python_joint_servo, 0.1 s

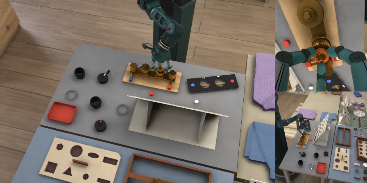R joints -80 -4 106 -40 -97 -100, 199 265 99, 0 0 -100, -99 12 0, 27, tips 0 -21 152, 19 11 152, -19 11 152. Torso joints 838. Base. Camera 807 928 1321, -30 -43 -85, -79 61 -3
arm.servo_j([-1.392, -0.063, 1.842, -0.702, -1.690, -1.748])
arm.gripper.move(0.027)
arm.move_thumb(0.000, -0.021, 0.152)
arm.move_index(0.019, 0.011, 0.152)
arm.move_middle(-0.019, 0.011, 0.152)
torso.move(0.838)
base.move(0.000, 0.000, 0.000)

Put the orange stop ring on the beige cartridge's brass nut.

arm.servo_j([-1.392, -0.066, 1.834, -0.702, -1.682, -1.740])
arm.gripper.move(0.012)
arm.move_thumb(0.000, -0.014, 0.149)
arm.move_index(0.010, 0.006, 0.148)
arm.move_middle(-0.012, 0.005, 0.149)
